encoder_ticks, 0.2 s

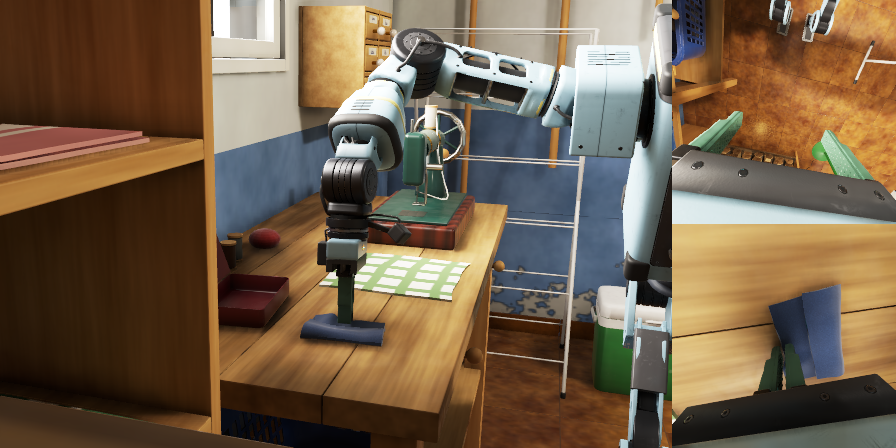R joints 9 107 -17 91 112 -45 77, 409 -615 16, 15 3 -99, 98 12 15, 6. L joints 137 11 -85 96 108 -97 87, 432 -14 260, 0 0 -100, 0 100 0, 110. Torso joints 373. Camera 1416 -333 405, -93 -28 -23, -29 96 1
2150,3267,1859,3087,3324,1537,2922,6,3603,2177,1085,3144,3275,950,3037,110,373

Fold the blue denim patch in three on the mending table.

2138,3263,1873,3083,3321,1535,2923,6,3603,2176,1085,3143,3275,950,3037,110,373
